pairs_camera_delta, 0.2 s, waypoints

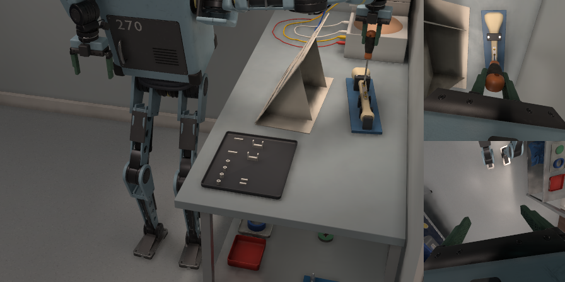R -387 -225 1903, 2 83 55, 96 14 -26, 110. L 538 -341 1967, 3 83 56, 93 19 -32, 31. Base. Camera 1060, -2 -83 -55

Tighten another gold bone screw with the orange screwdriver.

R: position x=+0 y=+0 z=+0 | L: position x=+1 y=+0 z=+1 rotation rx=-0.7 ry=-23.3 rz=-15.5 grip=-9 | base forward=+0 left=+0 turn_left=+0.0
